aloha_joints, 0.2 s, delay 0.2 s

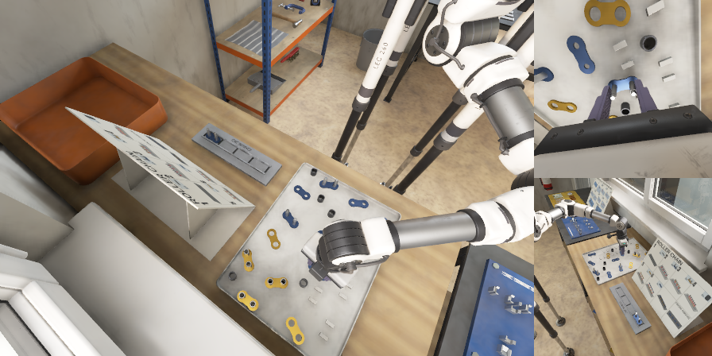R joints -52 82 99 99 99 82 141, 751 13 830, 0 0 -100, 16 99 0, 41. Torso joints 680. Base. Camera 928 -23 1473, -42 -30 -86, -58 81 0
[-0.901, 1.438, 1.732, 1.726, 1.726, 1.429, 2.460, 0.37, 0.680, 0.000, 0.000, 0.000]

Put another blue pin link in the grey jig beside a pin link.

[-0.890, 1.476, 1.694, 1.767, 1.686, 1.465, 2.418, 0.28, 0.680, 0.000, 0.000, 0.000]
